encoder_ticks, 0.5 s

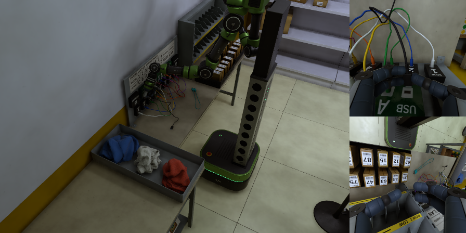R joints 39 -17 143 -1 -108 -138, 299 -322 367, 10 46 -88, -24 87 43, 22, tips 0 -20 130, 12 18 131, -12 19 130. L joints 18 14 78 -32 -73 -107, 559 423 186, 10 -8 -99, 9 99 -7, 9, tips 0 14 127, 12 -11 130, -12 -13 131. Torso joints 811. Base. Camera -399 1796 1490, 36 -65 -67, -87 -48 1
2491,1856,3673,2040,823,481,22,0,-20,130,12,18,131,-12,19,130,2258,2210,2931,1687,1214,833,9,0,14,127,12,-11,130,-12,-13,131,811,0,0,2048

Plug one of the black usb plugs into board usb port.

2492,1856,3673,2040,824,481,22,0,-20,130,12,19,131,-12,19,131,2271,2234,2901,1739,1245,767,0,0,5,122,12,-3,126,-12,-3,126,811,0,0,2048
